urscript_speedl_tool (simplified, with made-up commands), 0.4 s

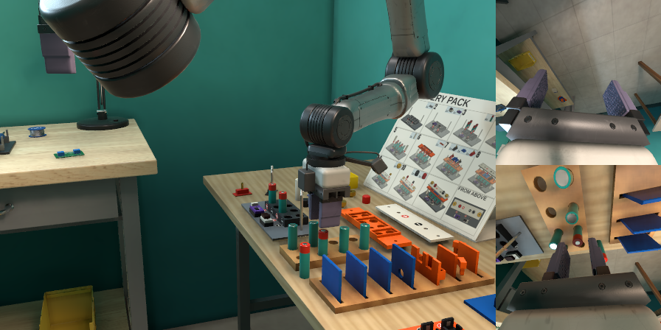R 137 346 890, 0 100 0, 30 0 -95, 33. L -229 45 714, 0 100 0, -23 0 -97, 94. Base. Camera 439, 0 26 96, 100 1 0

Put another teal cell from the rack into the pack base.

right: speedl(in_tool([-0.002, 0.001, 0.006, 0.00, 0.00, 0.00]), a=5)
right: rq_move(164)
left: speedl(in_tool([0.000, 0.000, 0.000, 0.00, 0.00, 0.00]), a=5)
left: rq_move(0)
set_base([0.000, 0.000, 0.000])
